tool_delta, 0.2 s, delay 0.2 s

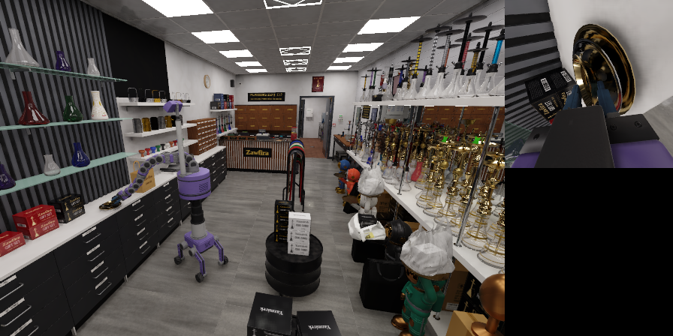R -1424 945 2090, -82 53 -22, 52 85 13, 32. Base. Camera 1003, 0 27 96, 100 1 0

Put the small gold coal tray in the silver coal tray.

R498499493487500500500 B500500500
